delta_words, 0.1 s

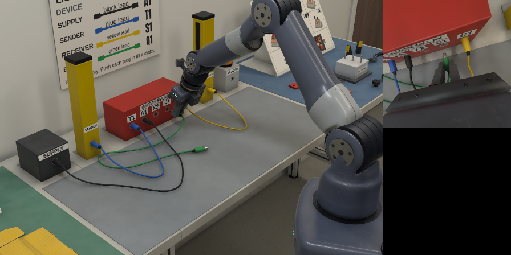R -50 807 1543, -33 89 30, 69 0 73, 14. Base. Camera 1660, 0 49 87, 100 1 0

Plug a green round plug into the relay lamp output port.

R left 2 down 1 away 5 close 14 B500500500
